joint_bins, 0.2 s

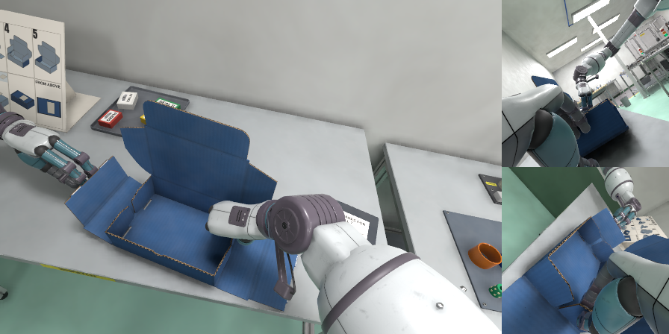R joints 117 51 -99 106 105 -41 -64, 724 -98 57, 36 7 -93, -19 98 0, 0, tips 20 46 153, 27 63 155, 5 64 154. L joints 53 63 -28 100 139 -61 -81, 637 268 75, 10 -63 -77, -12 76 -64, 45, tips 21 -26 153, 30 -91 154, 6 -91 155. Torso joints 382. Base. Camera 454 -207 599, 63 23 -74, 46 -88 13

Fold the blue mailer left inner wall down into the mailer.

128 128 128 128 128 128 128 1 128 128 128 128 128 128 128 128 128 132 126 125 131 125 131 133 96 128 128 128 128 128 128 128 128 128 128 128 128 128
